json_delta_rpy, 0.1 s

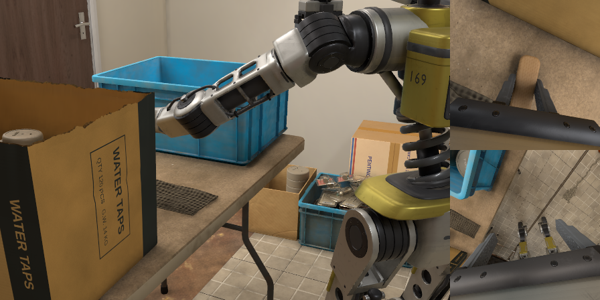R 465 8 379, 0 0 -100, 0 -100 0, 110. L 374 586 28, -37 21 -91, 50 87 0, 35. Camera -835 703 597, 89 -29 -34, -31 -95 0

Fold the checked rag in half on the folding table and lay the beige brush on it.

{"left": {"position": {"x": 1.9, "y": -3.5, "z": 16.1}, "grip": 0.23}}
